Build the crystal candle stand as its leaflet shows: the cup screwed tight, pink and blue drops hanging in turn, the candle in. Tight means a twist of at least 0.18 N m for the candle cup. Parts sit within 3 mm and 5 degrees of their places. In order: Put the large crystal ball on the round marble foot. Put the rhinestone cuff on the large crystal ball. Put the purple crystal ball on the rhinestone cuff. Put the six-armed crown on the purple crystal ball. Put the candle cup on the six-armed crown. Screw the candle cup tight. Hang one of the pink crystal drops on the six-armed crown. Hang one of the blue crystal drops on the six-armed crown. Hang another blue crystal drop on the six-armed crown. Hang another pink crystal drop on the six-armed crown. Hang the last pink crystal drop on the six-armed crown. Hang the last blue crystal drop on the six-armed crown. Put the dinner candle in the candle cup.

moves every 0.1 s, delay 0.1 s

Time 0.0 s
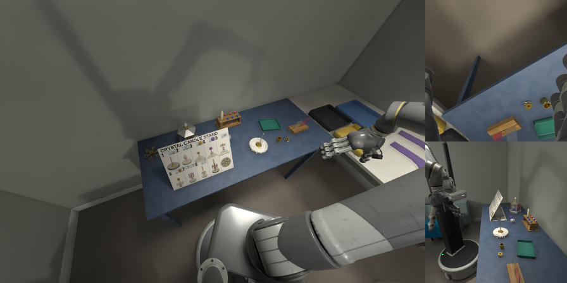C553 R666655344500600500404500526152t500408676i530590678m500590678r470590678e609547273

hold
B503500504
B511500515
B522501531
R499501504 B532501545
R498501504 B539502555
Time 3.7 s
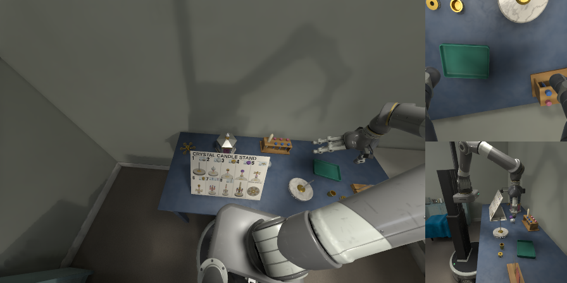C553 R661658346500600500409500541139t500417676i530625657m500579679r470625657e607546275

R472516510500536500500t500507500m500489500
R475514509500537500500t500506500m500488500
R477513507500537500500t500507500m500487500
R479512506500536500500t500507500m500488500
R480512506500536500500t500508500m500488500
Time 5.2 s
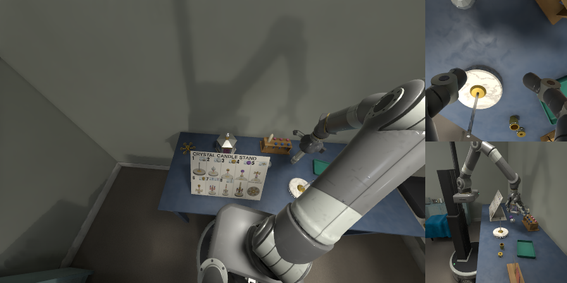C553 R624680357500600500583500556070t500451676i530624657m500544678r470624657e586542296

R480512507500537500500t500502500i500500499m500504501r500500499
R479513508500536500500t500502500i500499500
R478513508500536500500i500501499r500503497
R478513507500536499500m500502500
R476515507500537499500r500505496
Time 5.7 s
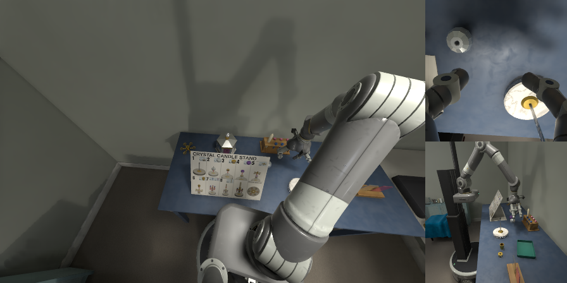C553 R613687361499600499599500487068t500453676i530624657m500544679r470620661e577543305

R474517508500537500500r500505496e483507516
R474518509500535500500r500503497
R474519508500533500500
R477519507501528500500r500501499
R484516505501519499500r500503497
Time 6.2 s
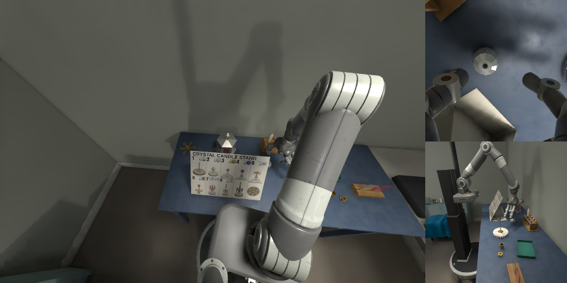C553 R599696365499600499568500426068t500453676i530625657m500545678r470623659e566548315

R491511502500511500500
Rr500503497
R499501500500501500500
hold
hold
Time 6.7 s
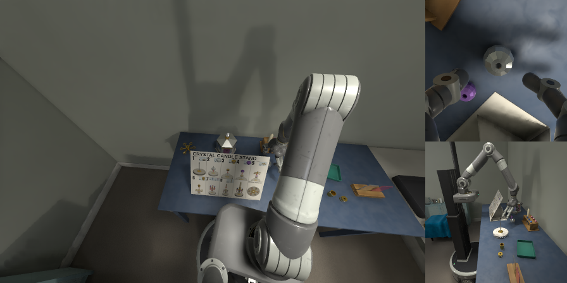C553 R594701367499600499551500414068t500453676i530625657m500545678r470622659e563550320

R501508499
R502517498
R502522498
R501522498
R500519498
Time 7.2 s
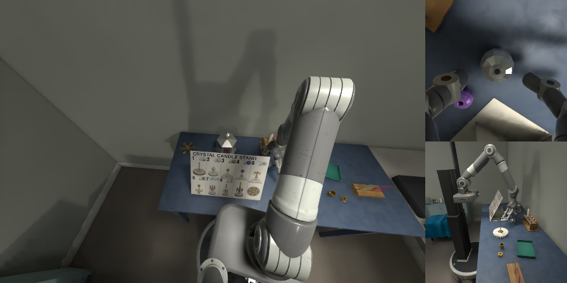C553 R594707366499600499551500414068t500453676i530625657m500545678r470622659e565554323

R500517499
R501514500
R500512500
hold
hold
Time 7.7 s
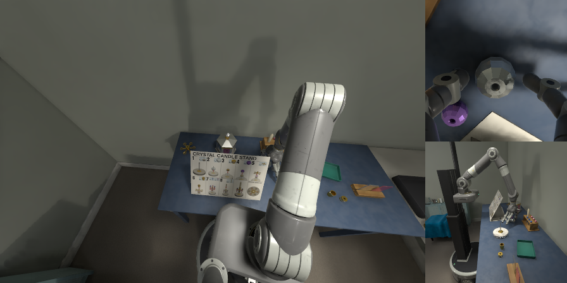C553 R595716366499600499551500414068t500453676i530625657m500545678r470622659e567560327

R500500499
hold
Rt500504500m500496500r500503498
R499501500t500505500m500495500
R499502499t500505500m500495500
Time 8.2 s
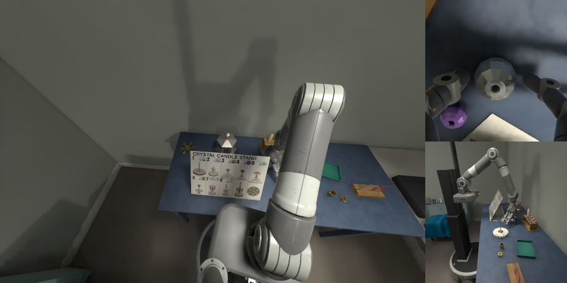C553 R595717365499600499551500414068t500453676i530625657m500544678r470623659e567560327

Rt500505500m500495500
Rt500505500m500495500
Rt500505500m500495500
Rt500505500m500494500
Rt500501500m500494500
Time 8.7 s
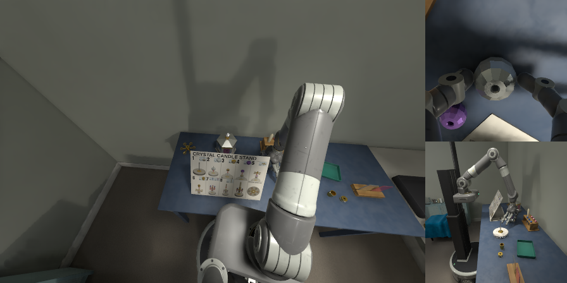C553 R594718365499600499551500414054t500460676i530625657m500537678r470625657e567561327

Rt500501500m500498500
Rt500511497i500496503m500484495r500497503
Rt500522494i500493506m500469489r500493506
R500499500t500530490i500493506m500458482r500493506
R500489499i500492506r500492506
R501477498t500529491i500492506m500458483r500492506
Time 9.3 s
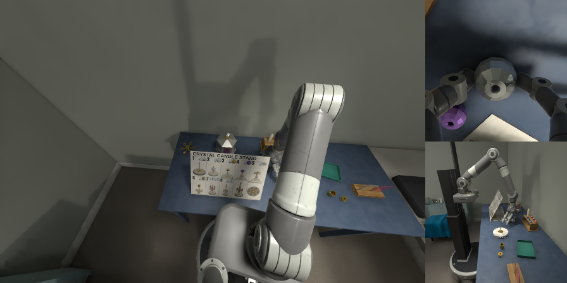C553 R594718365499600499551500414047t500463676i530619661m500533678r470619661e567561327

R503464497i500492506r500492506
R505455495i500492505r500492505e493470475
R512451490500501500500i500492505r500492505e496469470
R518453485500502500500i500492505r500492505e498472469
R523458479i500492505r500492505
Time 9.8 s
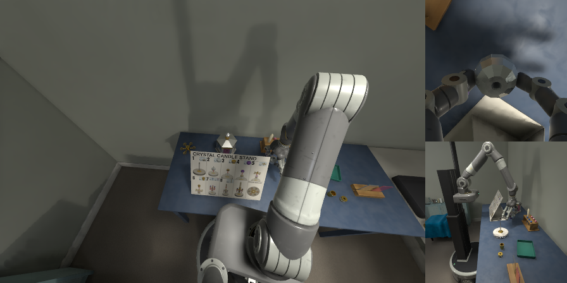C553 R597698363500600500551500414045t500464675i530608669m500532678r470608669e564547316

R527462474499501500500i500492504r500492505
R530467470499502500500i500493503r500494503
R532471468
R534476466499502501500i500496502
R537479465r500498500
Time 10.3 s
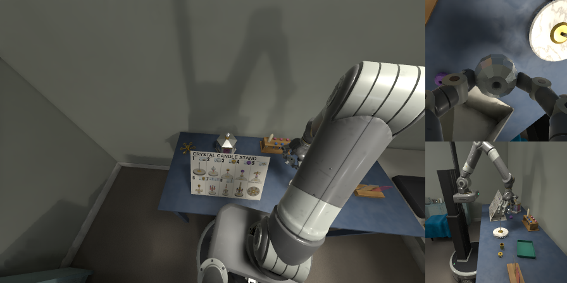C553 R612678348500600500548500412045t500464675i530597675m500532678r470598675e566535299

R538484463500501500500
R537489463r500498501
R530494468499501500500
R523500475
R516505483
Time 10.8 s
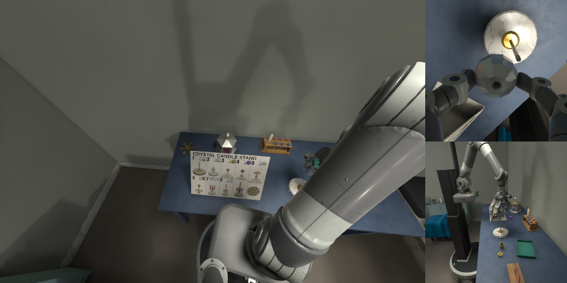C553 R631670329499600500546501411045t500464675i530594676m500533678r470596676e571532289

R510507489500501499500
R505504495
hold
R500499500
hold
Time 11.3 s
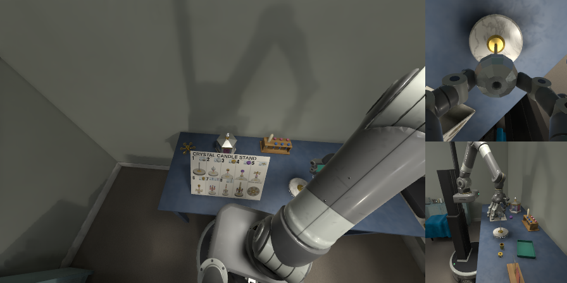C553 R637672323500600500545500411045t500464675i530594676m500532678r470595676e575533289

R500500499
R498503499
R496506498
R496508498
R498508498
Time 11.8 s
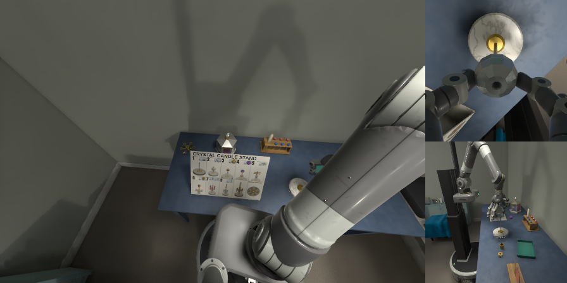C553 R636674322500600500545500411045t500464675i530594677m500532678r470595676e575533290

R500507499
R500506499
R500504499
hold
hold
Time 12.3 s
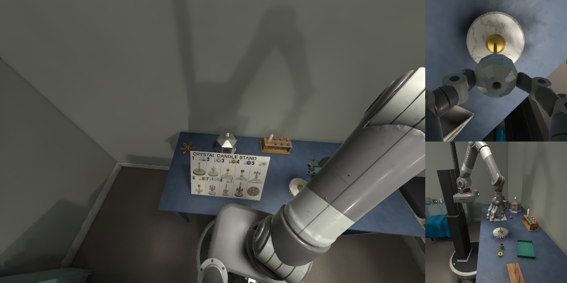C553 R635678322500600500545500411045t500464675i530594677m500532678r470595676e576535291

R499507500
R499516500
R499523500
R500528499
R499530499e519515511
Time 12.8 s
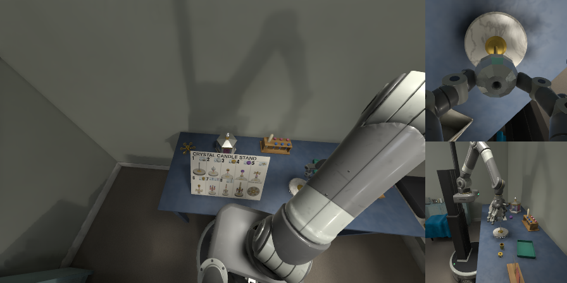C553 R635686322500600500545500411045t500464675i530594677m500532678r470595676e579537294

R498531499
R499531500
R499530501
R499525501
R500519501
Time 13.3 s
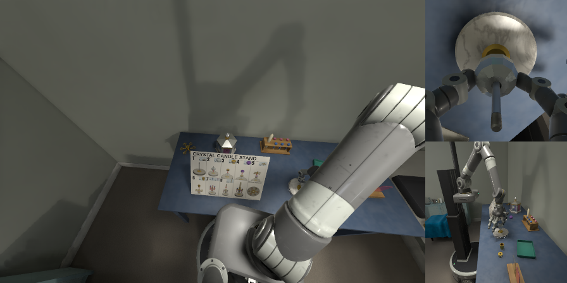C553 R635703322500600499545500411045t500464675i530594677m500532678r470595676e589547301

R500514500
R500510500
R500505500
hold
hold
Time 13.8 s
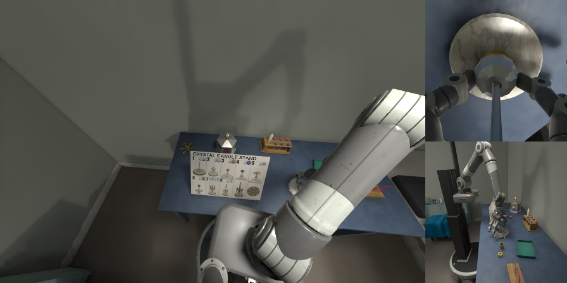C553 R635709323500600500545500411045t500464675i530594677m500532678r470595676e593551304

Rt500521494m500468489
Rt500507498m500489497
Rt500499500m500501500
Rt500498500m500502500
Rt500497500m500503500
Rt500496500m500503500
Rt500492500i500515492m500508500r500514492
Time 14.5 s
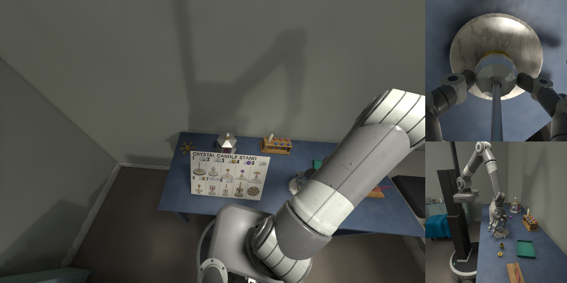C553 R635709322500600500545500411050t500462675i530594677m500535678r470595676e593551304

Rt500492500i500517491r500520488
Rt500495500i500520487r500521487
Rt500498500i500516489r500515489
R500498500i500514490r500511492
R500490500i500508494r500508494
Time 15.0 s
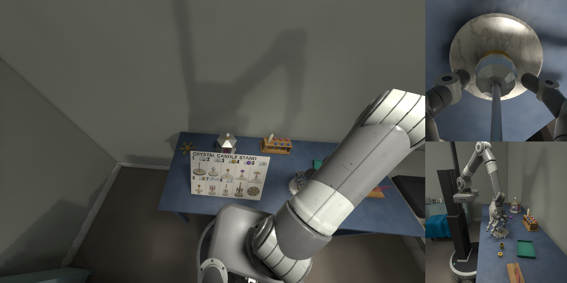C553 R635709322500600500545500411065t500455675i530614665m500543678r470616664e594551304

R500479500i500505496r500505496
R499468500
R499461500i500502498
R499458500r500503497
R500458500
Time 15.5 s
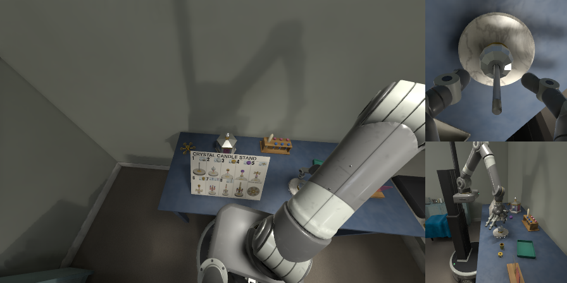C553 R635695322500600500545500411065t500455675i530624657m500543678r470621660e586543299

R503459499
R509463497
R527480494e507499491
R545500490r500504496
R551514488
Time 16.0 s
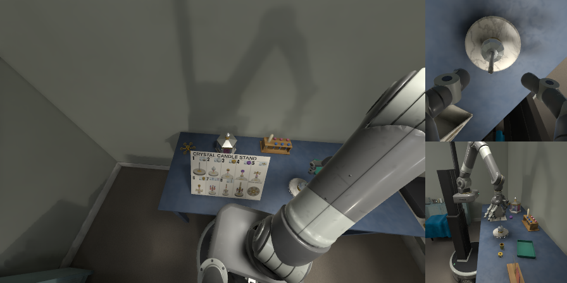C553 R641676321501600500545500411065t500455675i530624657m500543678r470622660e579535291

R549520489
R547522490r500504496
R548524490
R549527490
R547528490
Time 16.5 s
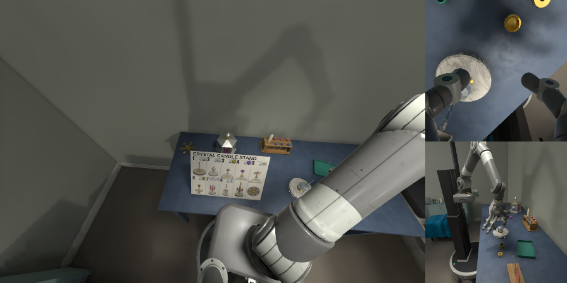C553 R668686315499600499545500411065t500455675i530624657m500543678r470622660e599549295

R545527490
R542525489
R537524491
R529522493
R519517496
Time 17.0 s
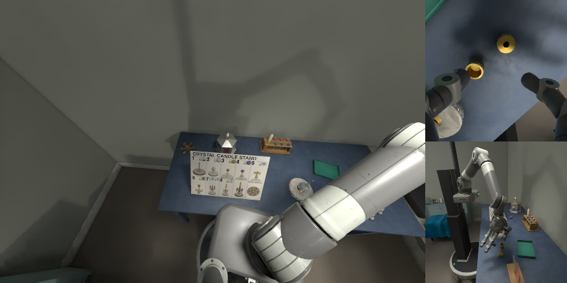C553 R691701309499600499545500411065t500455675i530624657m500543678r470622660e617568295

R511511498
R505505500
R501502500
hold
R499500500500500500500
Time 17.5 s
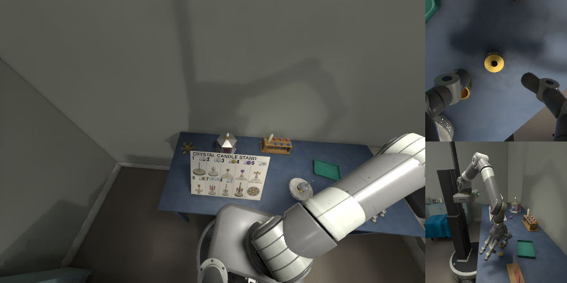C553 R697707308500600500545500411065t500455675i530624657m500543678r470622660e621575294

hold
hold
R500506500t500504500m500496500r500503497
R499512500t500506500m500495500
R499515500t500507500i500498502m500489499r500501499e505508498
R499515500t500502500i500501500m500498500r500503497
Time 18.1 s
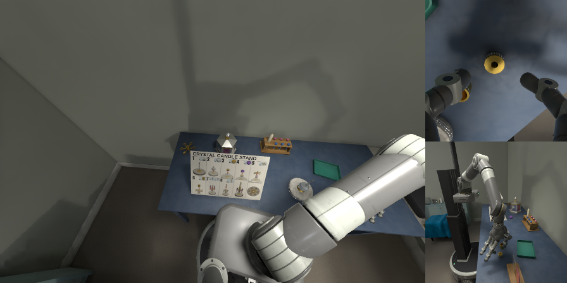C553 R697709308499600500545500411061t500457675i530624657m500541678r470621660e622576295

R500516501t500504500m500496500
R500516502t500504501m500498501
R500515501t500504500
R499512500t500506499i500499500m500491498r500504497
R499507500t500515496i500497503m500476493r500500499
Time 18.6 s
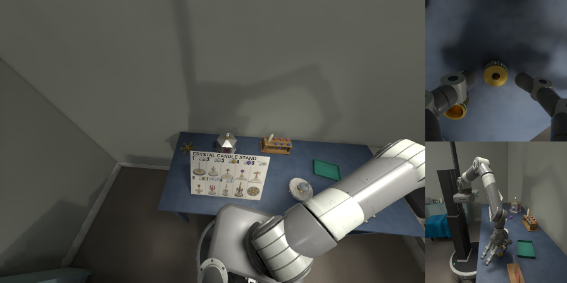C553 R697718309499600500545500411048t500463676i530624658m500534678r470620661e625582294

Rt500504499i500501499m500494499r500503497
Rt500498501i500505496m500507502r500503497
Rt500494502i500504496m500514504
Rm500510502
Rt500503501m500496501
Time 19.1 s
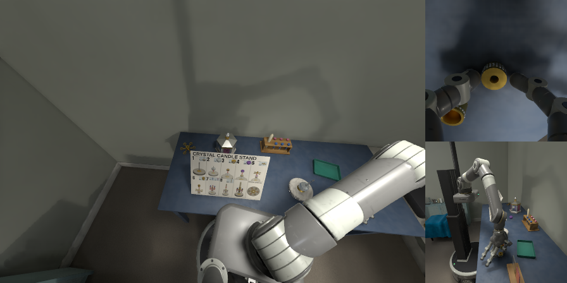C553 R697720309500600500545500411040t500467675i530624657m500530678r470624657e625583295

R501501501t500505500i500502498m500495500
R502501502m500494500
R502501501t500506500m500494500
Rt500505500m500494500
Rt500505500m500494500
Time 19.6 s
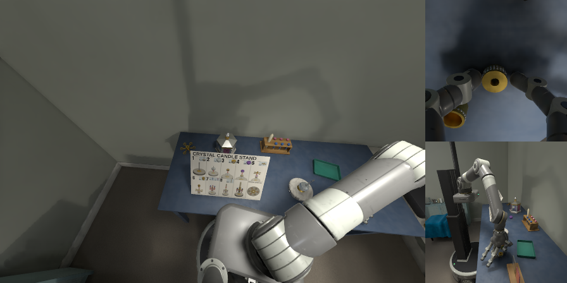C553 R698720309500600500545500411034t500470676i530621660m500527678r470624657e625584295

Rt500502500m500494500
Rt500510497i500502498m500484495r500497502
Rt500519492i500498501m500470486r500493506
Rt500528488i500495504m500459478r500493506
Ri500493505m500461479r500492506
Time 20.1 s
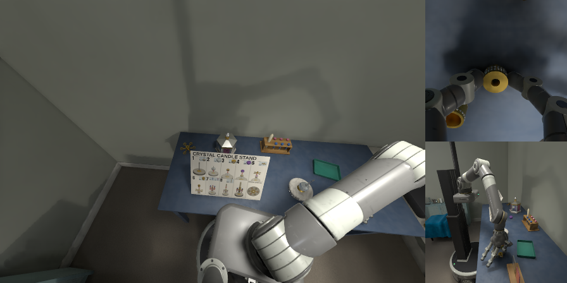C553 R698720309500600500545500411026t500473676i530619662m500523678r470622659e625584295

R500498500t500528488i500495504m500460479r500492506
R500490500500499500500i500496502r500492506
R498479500500498500500t500527489i500499501r500492505
R489468502500496500500r500492505
R480462504500493500500i500496503r500492505
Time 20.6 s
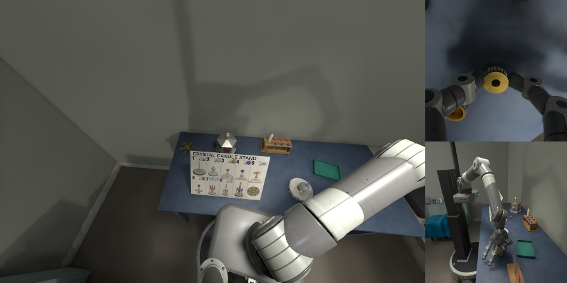C553 R697716309500600500547500412025t500474675i530609670m500522678r470610668e624580295

R472461505500489500500i500498501r500492505
R466463506500487501500r500492504
R462466510499486501500
R460469512499485501500r500495502
R459472513500484501500
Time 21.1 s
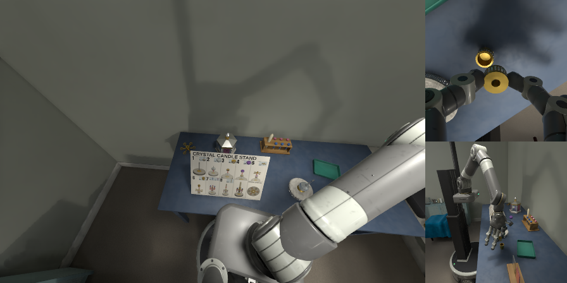C553 R681695313501600500564500423025t500474675i530603673m500522678r470598675e610559293

R458473511500484501500r500497501
R456476510499484501500e471472491
R454479511499485501500
R455481510499486501500
R457482509500488501500
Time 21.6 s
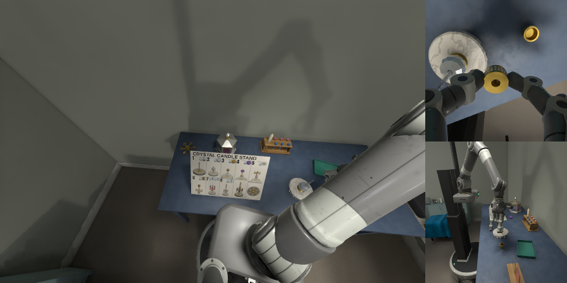C553 R658681319501600500584499445025t500474675i530603674m500522678r470594676e593542289

R462486508500491501500
R469491507499493501500
R478496506499495501500
R486500504
R493501501500499501500
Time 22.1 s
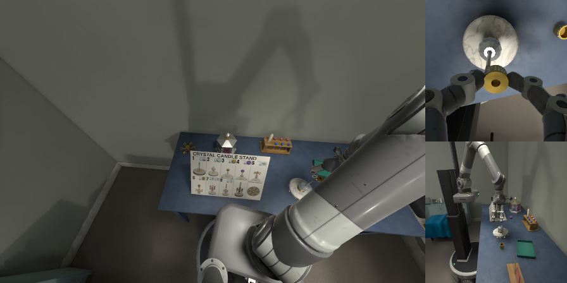C553 R639675323501600499592499460025t500474675i530603674m500522678r470594676e581534285

hold
hold
hold
R500505501
R500509501
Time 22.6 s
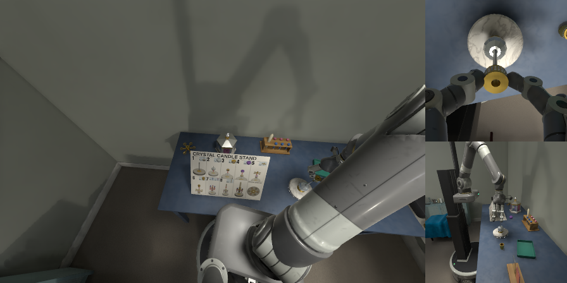C553 R637675323500600499592500461025t500474675i530603674m500522678r470594676e580534285

R500510502
R499508502
R499507501
R500507500
hold
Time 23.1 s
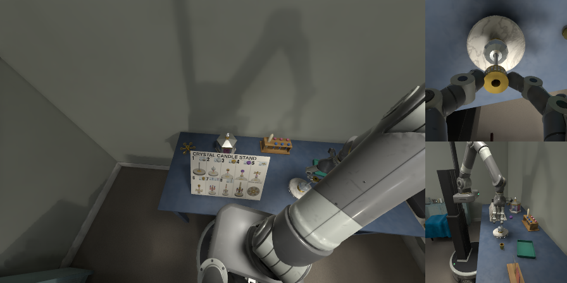C553 R637680324500600499592500461025t500474675i530603674m500522678r470594676e583536288

R500501500
hold
hold
R500506499
R500513499
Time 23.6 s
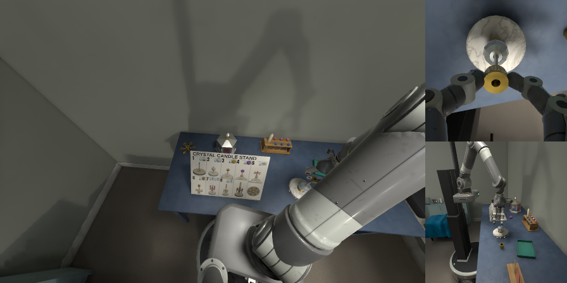C553 R637681324500600499592500461025t500474675i530603674m500522678r470594676e583536288

R500518499
R501521499
R501523500
R500523501
R500519500
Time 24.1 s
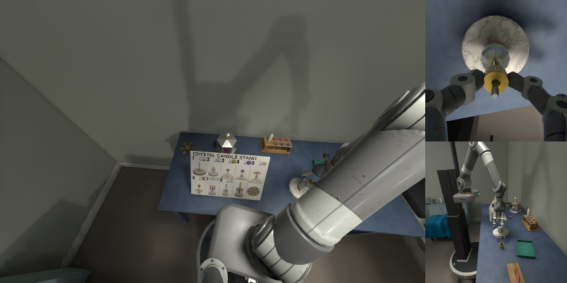C553 R637691324500600499592500461025t500474675i530603674m500522678r470594676e589541293

R499514499
R499510500
R499508501
hold
R500501500
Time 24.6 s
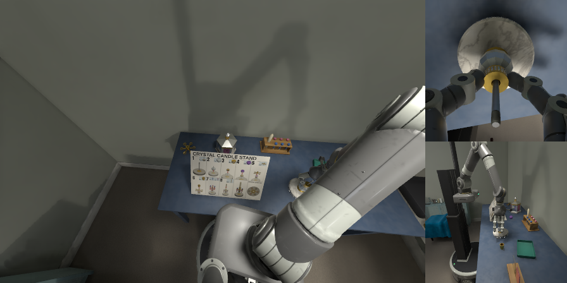C553 R637699324500600499592500461025t500474675i530603674m500522678r470594676e592545296

hold
hold
Rt500521493i500504498m500468486
Rt500507498i500501499m500489497
Rt500499500i500499500m500501500
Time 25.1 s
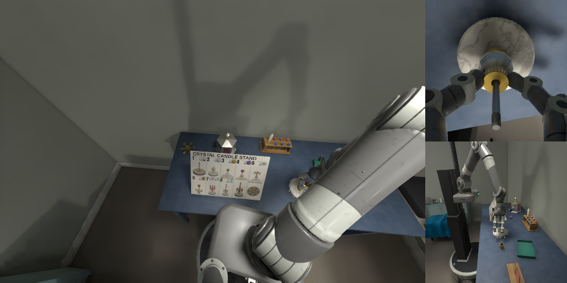C553 R637699324500600499592500461025t500474675i530604673m500522678r470594676e593545296

Rt500498500i500499501m500502500
Rt500497500m500503500
Rt500496500m500503500
Rt500487500i500510493m500513500r500514493
Ri500511492m500513500r500520489
